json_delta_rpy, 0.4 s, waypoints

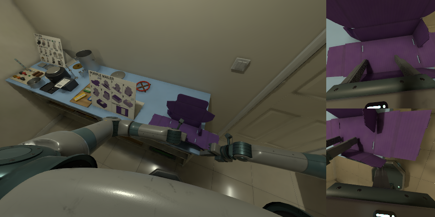R 348 -195 23, 8 43 -90, -16 -89 -44, 0. L 468 -16 19, 50 -8 -86, -16 -99 0, 104. Base. Head 12 54. Camera 123 14 765, 58 12 -81, 21 -98 0

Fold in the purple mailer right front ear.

{"right": {"position": {"x": 85.8, "y": 7.3, "z": -0.2}, "rotation": {"roll": 0.7, "pitch": 0.2, "yaw": 0.0}}, "left": {"position": {"x": -1.5, "y": -0.6, "z": -8.5}, "rotation": {"roll": 0.2, "pitch": 0.7, "yaw": -0.6}}, "head": {"pan": -0.1, "tilt": -0.1}}
